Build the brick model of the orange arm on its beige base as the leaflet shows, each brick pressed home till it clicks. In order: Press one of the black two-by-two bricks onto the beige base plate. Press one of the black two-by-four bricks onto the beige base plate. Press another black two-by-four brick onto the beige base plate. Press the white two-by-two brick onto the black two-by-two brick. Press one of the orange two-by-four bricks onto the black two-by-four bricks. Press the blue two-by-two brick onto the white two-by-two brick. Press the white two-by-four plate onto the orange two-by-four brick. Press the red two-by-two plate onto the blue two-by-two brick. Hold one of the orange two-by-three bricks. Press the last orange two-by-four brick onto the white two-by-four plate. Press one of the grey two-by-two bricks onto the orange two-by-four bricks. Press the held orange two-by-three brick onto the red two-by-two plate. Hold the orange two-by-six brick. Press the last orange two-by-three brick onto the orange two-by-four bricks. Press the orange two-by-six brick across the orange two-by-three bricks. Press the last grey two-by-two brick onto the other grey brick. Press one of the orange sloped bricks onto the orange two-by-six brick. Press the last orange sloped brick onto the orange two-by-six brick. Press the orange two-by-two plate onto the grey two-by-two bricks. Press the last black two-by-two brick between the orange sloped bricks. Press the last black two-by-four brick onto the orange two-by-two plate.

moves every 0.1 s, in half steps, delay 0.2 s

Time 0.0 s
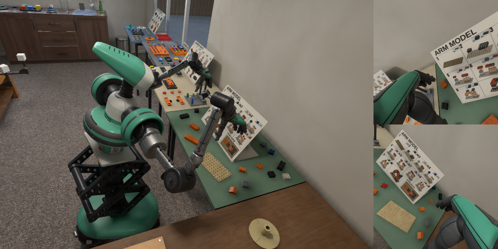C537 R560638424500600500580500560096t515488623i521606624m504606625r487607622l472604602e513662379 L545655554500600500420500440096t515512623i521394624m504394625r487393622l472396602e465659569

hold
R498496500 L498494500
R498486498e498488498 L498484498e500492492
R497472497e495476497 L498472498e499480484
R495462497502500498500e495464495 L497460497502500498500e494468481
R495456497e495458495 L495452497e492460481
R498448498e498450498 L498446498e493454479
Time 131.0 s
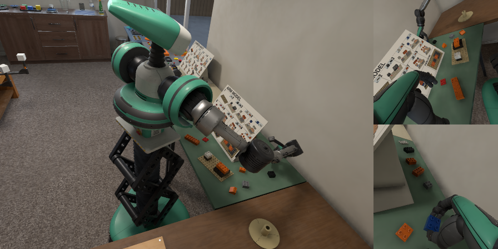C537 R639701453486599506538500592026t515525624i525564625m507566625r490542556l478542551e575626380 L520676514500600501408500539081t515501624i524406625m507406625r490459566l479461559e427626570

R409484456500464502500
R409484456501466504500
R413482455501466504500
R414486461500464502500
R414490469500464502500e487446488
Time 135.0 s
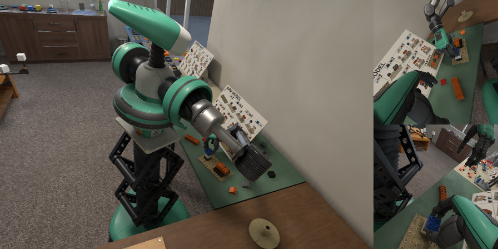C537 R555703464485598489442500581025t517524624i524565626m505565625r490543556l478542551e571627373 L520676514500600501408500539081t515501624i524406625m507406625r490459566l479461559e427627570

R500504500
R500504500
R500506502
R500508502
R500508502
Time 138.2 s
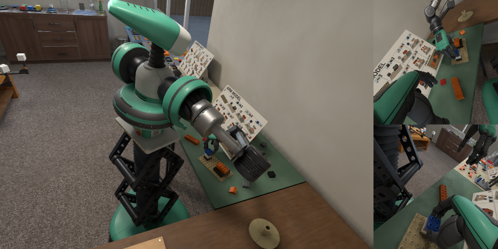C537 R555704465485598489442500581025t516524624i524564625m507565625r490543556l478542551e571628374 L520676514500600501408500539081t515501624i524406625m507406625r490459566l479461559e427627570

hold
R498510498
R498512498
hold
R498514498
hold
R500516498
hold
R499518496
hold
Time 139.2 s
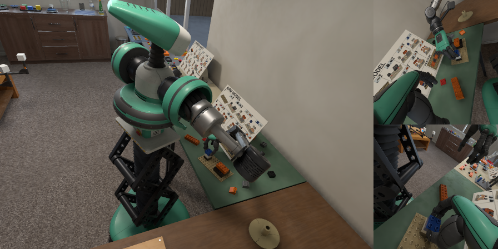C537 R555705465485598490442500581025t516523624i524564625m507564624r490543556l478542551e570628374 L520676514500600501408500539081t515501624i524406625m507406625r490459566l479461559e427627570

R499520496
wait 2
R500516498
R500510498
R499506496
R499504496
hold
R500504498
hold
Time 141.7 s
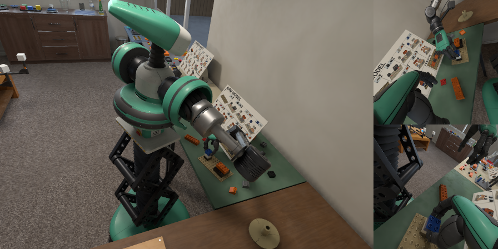C537 R555705465485598489442500581029t516522624i524566625m507566625r490543556l478542551e571628374 L520676514500600501408500539081t515501624i524406625m507406625r490459566l479461559e427627570

Rt500495500i500508500m500507500r500499502l500499501
Rt500491500i500512500m500511500r500497503l500499503
Rt500494500m500510500r500498506l501498506
Rr500500504
Rt499500500i500502500r500500503l500500502
Rr500500502l500500502
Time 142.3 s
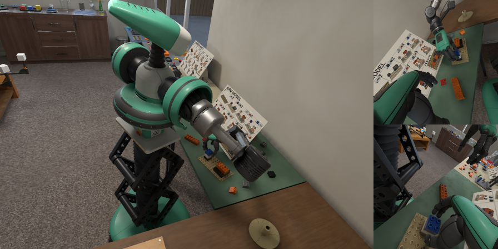C537 R555705465485598489442500581049t516514624i524578625m507578625r490540561l478540555e571628374 L520676514500600501408500539081t515501624i524406625m507406625r490459566l479461559e427627570

Rr500500502l501499503
Rt500501500r500500502l501499503
Rr500500502
hold
Rr500500501
R500498500
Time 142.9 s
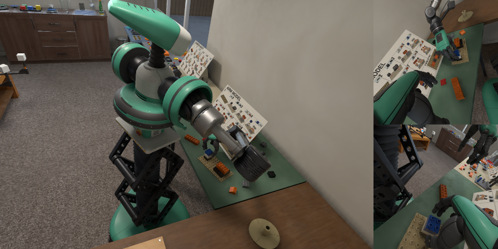C537 R555705465485598489442500581050t515514624i524579625m507579625r490541565l479539559e571628374 L520676514500600501408500539081t515501624i524406625m507406625r490459566l479461559e427627570

R500494500
R500486498
R503474497
R509464496500502500500
R517454492502506500500
R528446488502512500500
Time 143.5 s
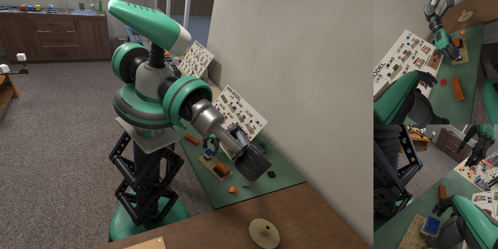C537 R556701464485598489442500582050t515514624i524579625m507579625r490541565l479539559e571624373 L520676514500600501408500539081t515501624i524406625m507406625r490459566l479461559e427627570

R542440479502516498500
R553438470501520496500
R564440464503524495500
R572440462503528495500
R572438466501530496500
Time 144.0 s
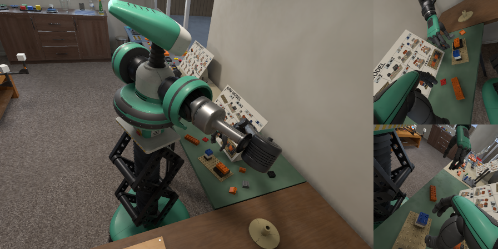C537 R566685459487599493454500589050t515514624i524579625m507579625r490541565l479539559e569600367 L520676514500600501408500539081t515501624i524406625m507406625r490459566l479461559e427627570

R570434475501530494500
R566432482501530494500
R561432489501530496500
R559430498501532496500
R556426504501532496500
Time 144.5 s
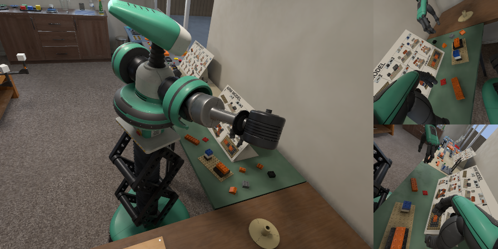C537 R587666452491600499483500599050t515514624i524579625m507579625r490541565l479539559e560581364 L520676514500600501408500539081t515501624i524406625m507406625r490459566l479461559e427627570

R551422509499534496500
R548420516499534496500
R549422518499534494500e485456517
R551422518499534494500
R553422517499534496500e489450527
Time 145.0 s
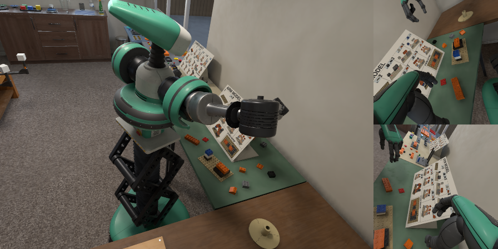C537 R600647454495600500512500599050t515514624i524579625m507579625r490541565l479539559e555571366 L520676514500600501408500539081t515501624i524406625m507406625r490459566l479461559e427627570

R553422517501534496500
R544432513499530496500
R532446507499524496500e495480513
R524458505500518498500
R517470503500512498500 L500500500
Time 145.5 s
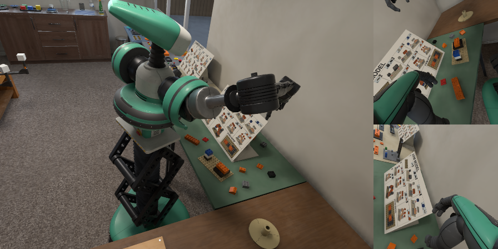C537 R614626458499600500543500590050t515514624i524579625m507579625r490541565l479539559e553560372 L520676514500600501408500539081t515501624i524406625m507406625r490459566l479461559e427627570

R509486502
R502496502
hold
hold
B500500499
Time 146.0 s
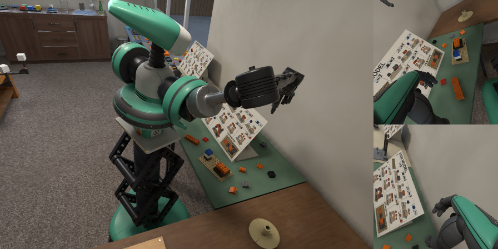C537 R616622459500600500547500588050t515514624i524579625m507579625r490541565l479539559e553558374 L520676514500600501408500539081t515501624i524406625m507406625r490459566l479461559e427627570

B500500495
B499501487
B499502478
B499503469
B498503460
B497504452
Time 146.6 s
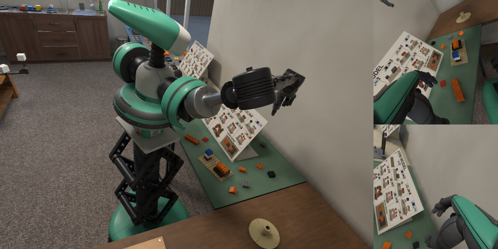C537 R615622450500600500553500585050t515514624i524579625m507579625r490541565l479539559e546559369 L523676511500600501411500545081t515501624i524406625m507406625r490459566l479461559e433627573

B497505445
B497505438
B497505432
B497506428
B497506424
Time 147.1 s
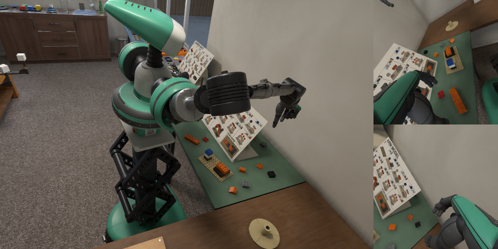C537 R609622425500600500568500573050t515514624i524579625m507579625r490541565l479539559e523559357 L530676503500600501421500561081t515501624i524406625m507406625r490459566l479461559e457627581

B497506421
B496507419
B496507418
B496507418
B496507419
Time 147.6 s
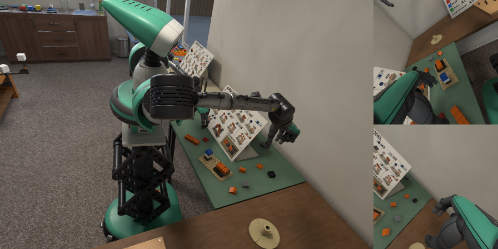C537 R588622386500600500588500548050t515514624i524579625m507579625r490541565l479539559e488559350 L538676485500600501444499583081t515501624i524406625m507406625r490459566l479461559e490627583

B497507421
B497506425
B497505430
B497505435
B497505440
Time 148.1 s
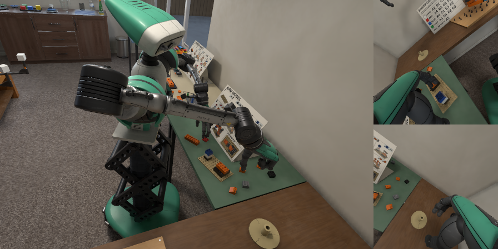C537 R563622361500600500597500523050t515514624i524579625m507579625r490541565l479539559e454559353 L540676470500600501468500595081t515501624i524406625m507406625r490459566l479461559e522627575

B497505447
B498504455
B498503463
B499502471
B499501480
